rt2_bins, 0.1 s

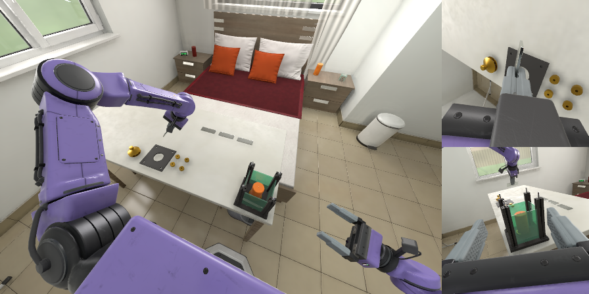R 356 -227 189, 28 96 4, 96 -28 0, 94. L 526 482 164, -2 57 -82, 1 -82 -57, 4. Base. Camera 120 30 689, 58 25 -77, 39 -92 0

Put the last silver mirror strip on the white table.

0 128 128 128 128 128 128 0 130 143 123 132 128 128 239 128 128 128
